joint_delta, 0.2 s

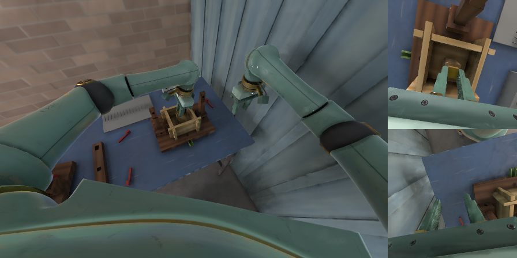R joints 67 19 -58 82 109 -134 66, 521 -119 197, 0 0 -100, -57 82 0, 45. L joints 73 20 -80 78 108 -124 44, 510 148 142, -4 22 -97, 82 56 10, 19. Torso joints 390. Base. Camera 118 12 614, 54 9 -84, 17 -99 0

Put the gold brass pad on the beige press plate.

R500500500501500500501500 L514454491394567459465490
